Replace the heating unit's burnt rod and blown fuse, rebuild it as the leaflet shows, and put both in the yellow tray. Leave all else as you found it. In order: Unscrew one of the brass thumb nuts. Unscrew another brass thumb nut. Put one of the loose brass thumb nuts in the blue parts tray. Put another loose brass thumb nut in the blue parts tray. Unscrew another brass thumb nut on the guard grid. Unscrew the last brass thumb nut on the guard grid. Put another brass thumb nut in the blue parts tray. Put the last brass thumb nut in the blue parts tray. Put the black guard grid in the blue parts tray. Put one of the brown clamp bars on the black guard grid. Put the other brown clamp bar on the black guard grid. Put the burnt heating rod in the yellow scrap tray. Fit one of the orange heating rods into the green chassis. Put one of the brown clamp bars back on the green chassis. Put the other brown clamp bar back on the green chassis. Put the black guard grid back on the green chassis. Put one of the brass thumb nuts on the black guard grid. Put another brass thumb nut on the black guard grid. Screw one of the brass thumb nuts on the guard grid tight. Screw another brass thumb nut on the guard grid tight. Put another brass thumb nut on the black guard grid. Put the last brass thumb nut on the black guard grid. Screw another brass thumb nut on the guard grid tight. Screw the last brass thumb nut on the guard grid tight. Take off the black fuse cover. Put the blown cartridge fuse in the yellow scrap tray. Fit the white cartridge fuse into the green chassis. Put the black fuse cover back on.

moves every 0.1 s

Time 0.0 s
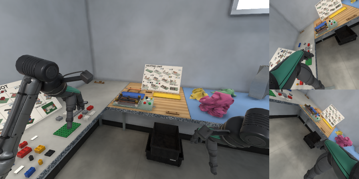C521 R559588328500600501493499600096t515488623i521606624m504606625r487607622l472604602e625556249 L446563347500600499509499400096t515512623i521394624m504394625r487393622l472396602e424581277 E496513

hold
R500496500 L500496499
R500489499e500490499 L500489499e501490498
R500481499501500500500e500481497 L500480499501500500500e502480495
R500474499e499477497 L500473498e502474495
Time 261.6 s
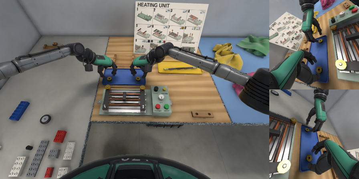C555 R507626363499600501414499551038t515520624i523573625m506573625r490540566l478540559e584562293 L464627364499600499413499450038t515480625i524427625m506426626r491459566l479461560e401553287 E500552

R500501500 L500501500
R499506501 L499506500
R498511501 L499511500
R498513501 L499513500501500500500
R498513500 L499512500
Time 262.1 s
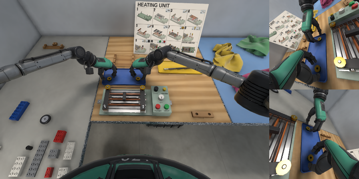C555 R507631364499600500414499551038t515520624i523573625m506573625r490540566l478540559e582564293 L464632364499600500413499450038t515480625i524427625m506426626r491459566l479461560e402555286 E500552

R499511500 L500510500
R500509500 L500508500
hold
L500501500
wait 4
Rt500505500i500494500m500495500 Lt500494500i499505500m500507500
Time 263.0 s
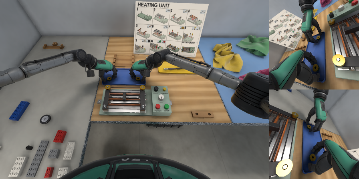C555 R506634364499600501414499551038t515520624i523573625m506573625r490540566l478540559e580565292 L464635364499600500413499450038t515480625i524427625m506426626r491459566l479461560e403557287 E500552

Rt500511500i500489500m500489500 Lt500488500i499511500m500512500
R501500500t500511500i500489500m500489500 Lt500496499i500502500m500502499
Rt500507499i500497499m500497499 Lt501487497i499506499m500506498r500500498l500500498
Rt501516495i499493497m500494497r500500497l501500498 Lt500501500i500504500m500502500r499500500l501500500
Rt503527489i498487495m500490494 Lt501494499i500504499m500504499
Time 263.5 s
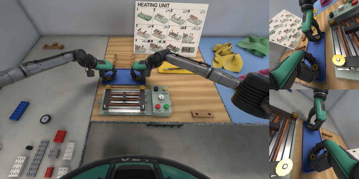C555 R507634364499600501414499551020t515530624i524565625m506564625r490540565l478540559e580565292 L464635364499600500413499450021t515470624i523434625m507434625r490459565l479461559e403557287 E500552

Rt503527489i498485495m499488494r500500497l501500497 Lt502484495i499508498m499509497r500500498l500499498
Rt503526490i498484495m499486495r500500497 Lt503471489i498512496m499513494l500500497
Rl500500498 Lt503471488i498512496r500500497
Ri497484495m500487495r500500497l500500498 Li498514496m500515494r500500497l501499498
Rr500500497l500501498 Li498515495r500500497l501499498
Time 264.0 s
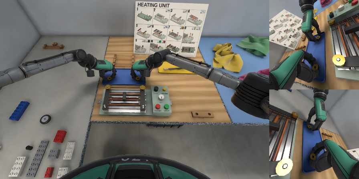C555 R507634364499600501414499551017t515532623i525564625m505563625r490540561l479540555e580565292 L464635364499600500413499450017t516468623i523436625m506435625r490459562l479461556e403557286 E500552

Lt502473489l501499498
R500498499r500501497l500501498e501496502 L499498500m499516493r500500497l500500498
R500494499 L499494500
R500488500 L500488500i498514495r500499497l500500498
R500481500r499501499l500501498 L500481500e494489501
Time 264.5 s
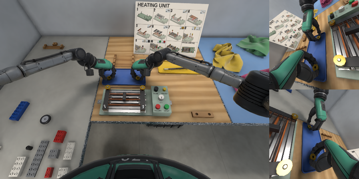C555 R507632364499600501414499551017t515531624i524564625m505563625r490541557l478541552e581564293 L464633365499600500413499450017t515468624i524436625m507436625r490459558l479460553e403556286 E500552

R500475500 L500476500e493486500
R501473500 L501473499r499499499l500499499e493487499
R500474500r500502499 L501474499e493489498
R500480499 L500480499e495492499
R500487499 L499487500r500499499l500499499e497495500
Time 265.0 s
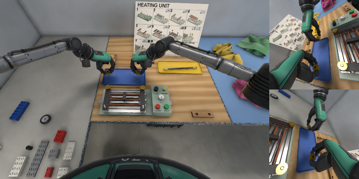C555 R507619364499600501414499551017t515532624i524564625m505563625r490543556l478542551e585559294 L464620364499600500413499450017t515468624i524436625m507436625r490458557l478459552e399550286 E500552

R500494500 Le499498500
L501499500
hold
L500499500
hold
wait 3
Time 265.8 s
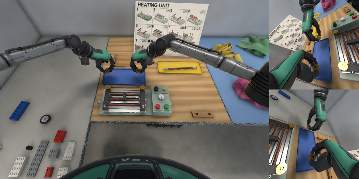C555 R507618364499600501414499551017t515532624i524564625m505563625r490543556l478542551e585558294 L464618364499600500413499450017t515468624i524436625m507436625r490457556l478458551e399549286 E500552

R500499493500491500500 L500499493500496500500
R500499486500481500500 L501498485500491500500
R502498480499471500500 L501498477500486500500
R504498475499462500500 L501498471500482500500
R503498472499457500500 L502498467500479500500
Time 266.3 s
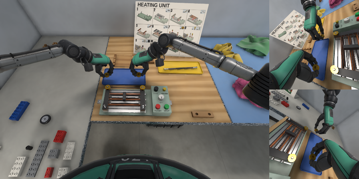C555 R508617356500600500401500512017t515532624i524564625m505563625r490543556l478542551e585559294 L464618355499600500425499434017t515468624i524436625m507436625r490457556l478458551e392546280 E500552

R503499470499455500500 L504499464500476500500
R502498470499454500500e484496508 L503499463500475500500
R502498470499454500500e482494510 L502498463500476500500
R503498472499457500500 L501498466500478500500
R503499474499460499500 L501499468500481500500
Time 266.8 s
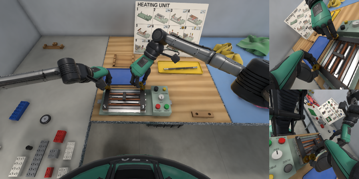C555 R509616342499600500420499440017t515532624i524564625m505563625r490543556l478542551e577558297 L465617337499600500456500410017t515468624i524436625m507436625r490457556l478458551e385547270 E500552

R502499476499464499500 L501499472500486500500
R502499477499470499500 L501500475500491500500
R503501474499475499500 L501501478e498499495
R503502471499480499500 L501502479
R504502470499488499500 L501501481
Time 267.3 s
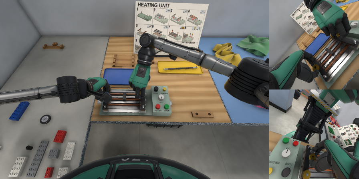C555 R510617327500600499469499405017t515532624i524564625m505563625r490543556l478542551e574558298 L466617322499600501474500404017t515468624i524436625m507436625r490457556l478458551e382548266 E500552

R504503471e516502494 L501502481
R503503476 L501501485500499500500
R501502481 L501501488
R500501489
R500500496 L500500498
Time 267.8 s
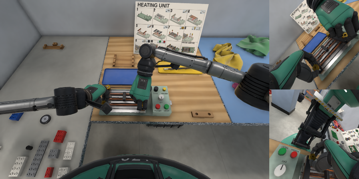C555 R511618316501600499473499404017t515532624i524564625m505563625r490543556l478542551e581560295 L466618315499600501474500403017t515468624i524436625m507436625r490457556l478458551e381549263 E500552

hold
hold
R500500501500500501500 L500502500500501500500
R500501501i497484494m500488495 L499504500
R500502501 L499504500
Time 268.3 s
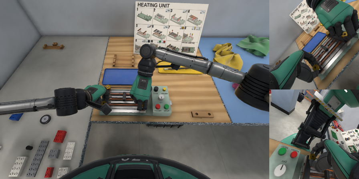C555 R511619316500600498472498404017t515531624i524564625m505563625r490543556l478542551e581560295 L466619315499600501474500404017t515468624i524436625m507436625r490457556l478458551e381549263 E500552

R499503500 L499503500501500499500
R499503500 L500503499
R500503500 L500503499500500500500
R500503500 L500504500
R500503500 L500505500
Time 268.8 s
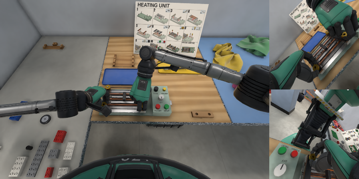C555 R511621316500600498472498404017t515531624i524564625m505563625r490543556l478542551e580561295 L466621315500600501474501404017t515468624i524436625m507436625r490457556l478458551e381550262 E500552

R500503500 L500504500
R499504500500499501500 L500503500
L500502500
R500500500500500500500
hold
hold
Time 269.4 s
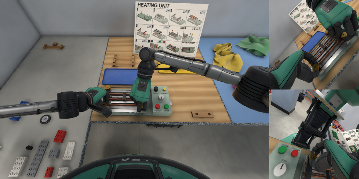C555 R511622316500600498473498404017t515531624i524564625m505563625r490543556l478542551e580562295 L466623315500600501474501404017t515468624i524437625m507436625r490457556l478458551e381550263 E500552

hold
R500500501500504500500 L499501500500504500500
R500500501500509500500 L499500500500509500500t501473489i498513496m499516492
R500500501500515500500 L499500500500515500500
R500500501500521500500 L499501500500521500500
